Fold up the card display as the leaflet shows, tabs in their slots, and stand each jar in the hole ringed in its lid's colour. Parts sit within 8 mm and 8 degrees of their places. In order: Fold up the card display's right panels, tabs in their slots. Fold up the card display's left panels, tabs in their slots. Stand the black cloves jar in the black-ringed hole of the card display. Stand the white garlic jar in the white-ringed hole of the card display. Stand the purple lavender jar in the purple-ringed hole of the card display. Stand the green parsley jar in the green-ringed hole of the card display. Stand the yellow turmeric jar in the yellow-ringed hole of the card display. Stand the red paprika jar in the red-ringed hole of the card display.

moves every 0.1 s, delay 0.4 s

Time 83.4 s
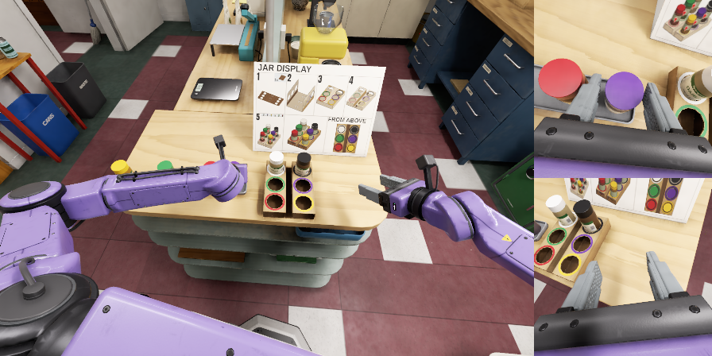C554 R570628340466559573591500542060e632583229 L475644366498571571600500502057e396597305

L500500500500500500490
L500500500500500500490
L500493500500500500490
L500479500
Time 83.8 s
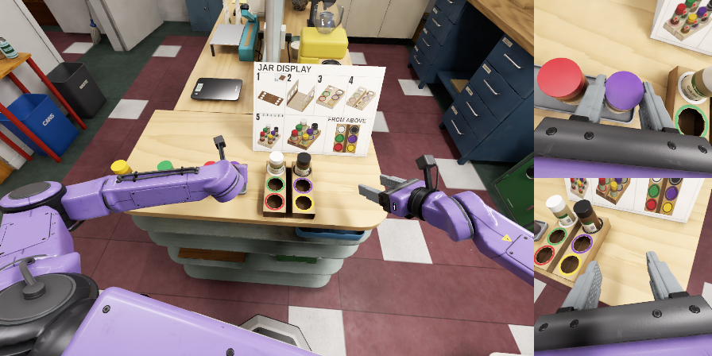C554 R570628340466559573591500542060e632583229 L475644366499571571600500502045e396597304

L508467500500504500500e499493503
L523461498500510500500
L541466496500517500500
L555478494500521500500
L563489493500523500500
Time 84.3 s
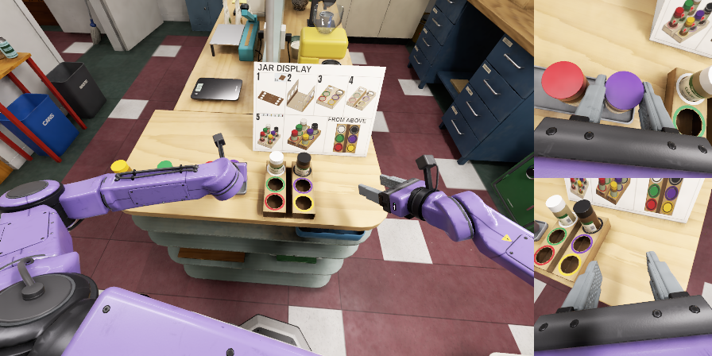C554 R570628340466559573591500542060e632583228 L475641366499571571600500502045e395596304

L567497493500524499500
L568499492500524499500e534514516
L568500492500525499500e534514514
L568500491500525500500e537513514
